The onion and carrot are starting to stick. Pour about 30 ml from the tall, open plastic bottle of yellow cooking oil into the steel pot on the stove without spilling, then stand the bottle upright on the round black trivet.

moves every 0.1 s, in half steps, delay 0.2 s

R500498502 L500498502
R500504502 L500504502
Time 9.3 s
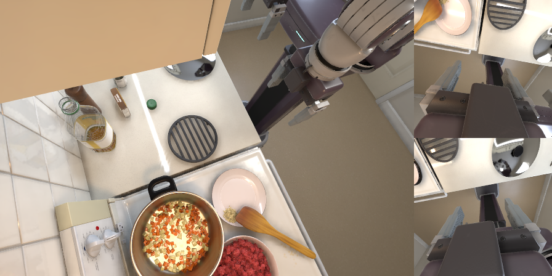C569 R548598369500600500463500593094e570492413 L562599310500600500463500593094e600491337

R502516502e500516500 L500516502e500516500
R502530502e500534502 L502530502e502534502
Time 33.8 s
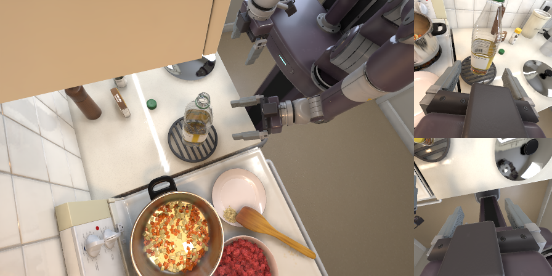C569 R548623369500600500463500593094e570517413 L541634313410544500500500600094e593540312

hold
hold
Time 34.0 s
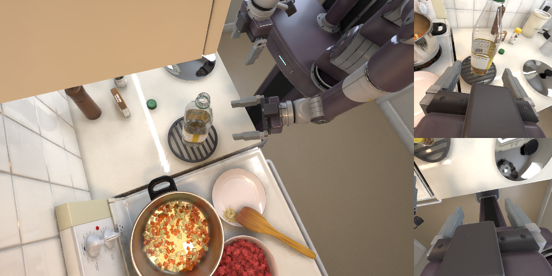C569 R548623369500600500463500593094e570517413 L541633313410544500500500600094e593540312

hold
L500500502
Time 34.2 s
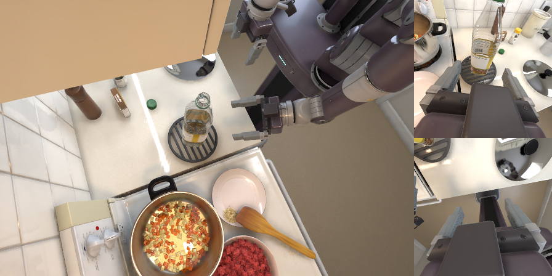C569 R548623369500600500463500593094e570517413 L541633313410544500500500600094e593540312

hold
hold
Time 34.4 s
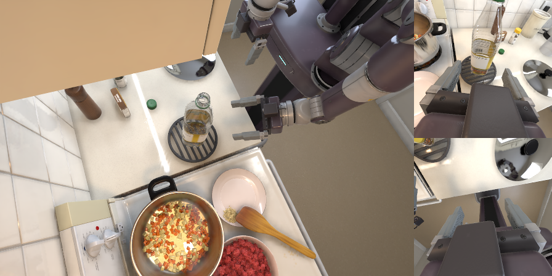C569 R548623369500600500463500593094e570517413 L541633313410544500500500600094e593540312

L500498502
hold
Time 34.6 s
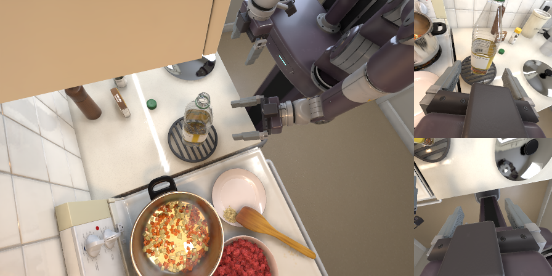C569 R548623369500600500463500593094e570517413 L541634313410544500500500600094e593540311

hold
hold
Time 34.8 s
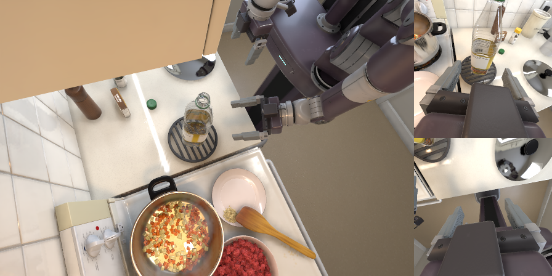C569 R548623369500600500463500593094e570517413 L541634313410544500500500600094e593540311

hold
hold
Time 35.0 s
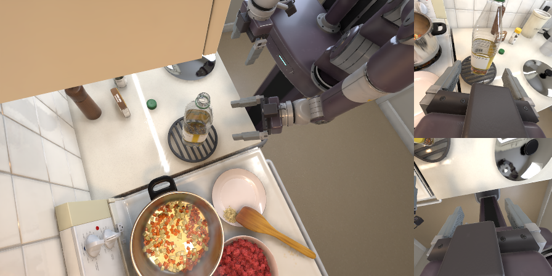C569 R548623369500600500463500593094e570517413 L541634313410544500500500600094e593540311

hold
hold
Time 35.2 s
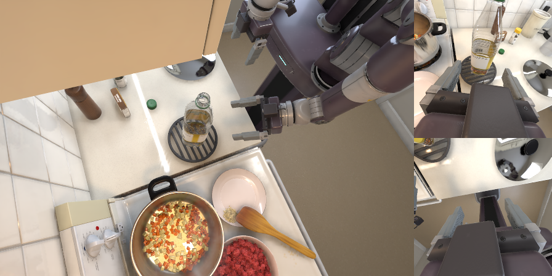C569 R548623369500600500463500593094e570517413 L541634313410544500500500600094e593540311

hold
hold
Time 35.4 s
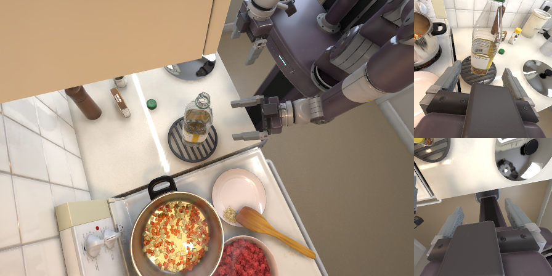C569 R548623369500600500463500593094e570517413 L541634313410544500500500600094e593540311

hold
hold
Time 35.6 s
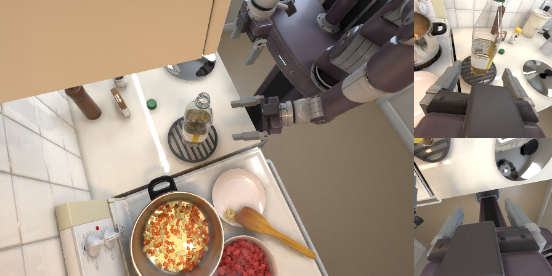C569 R548623369500600500463500593094e570517413 L541634313410544500500500600094e593540311

hold
hold
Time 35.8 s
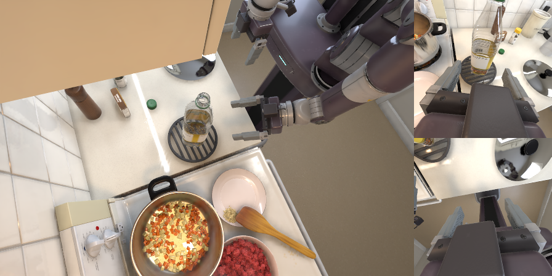C569 R548623369500600500463500593094e570517413 L541634313410544500500500600094e593540311

hold
hold
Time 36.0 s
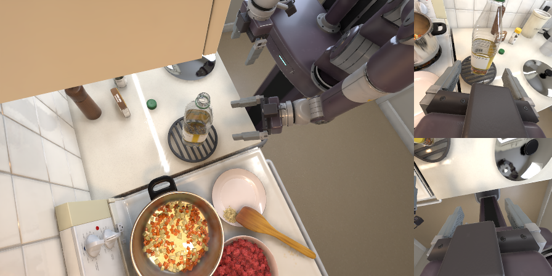C569 R548623369500600500463500593094e570517413 L541634313410544500500500600094e593540311

hold
hold
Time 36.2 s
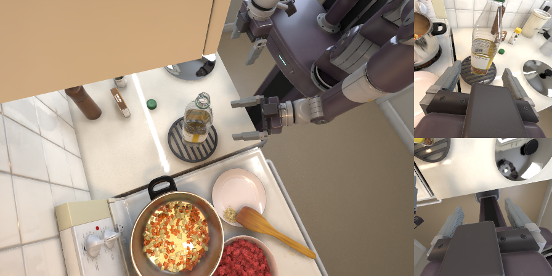C569 R548623369500600500463500593094e570517413 L541634313410544500500500600094e593540311

hold
hold
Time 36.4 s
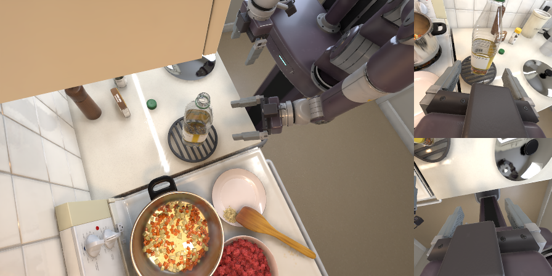C569 R548623369500600500463500593094e570517413 L541634313410544500500500600094e593540311

hold
hold
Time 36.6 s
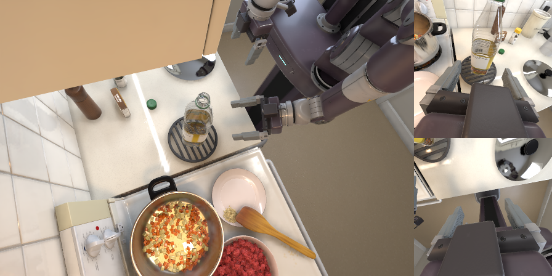C569 R548623369500600500463500593094e570517413 L541634313410544500500500600094e593540311

hold
hold
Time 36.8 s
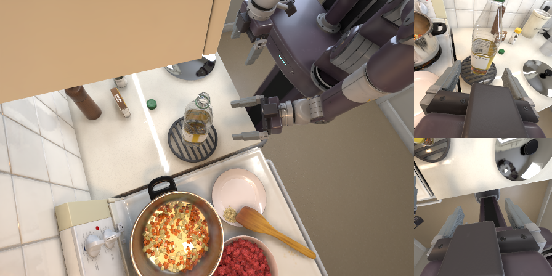C569 R548623369500600500463500593094e570517413 L541634313410544500500500600094e593540311

hold
hold
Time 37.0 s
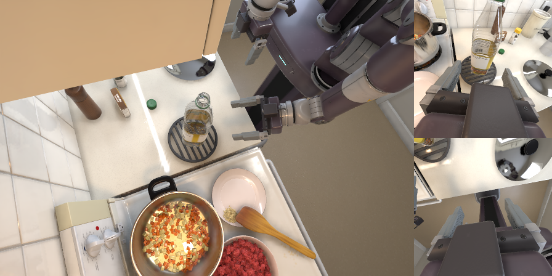C569 R548623369500600500463500593094e570517413 L541634313410544500500500600094e593540311

done
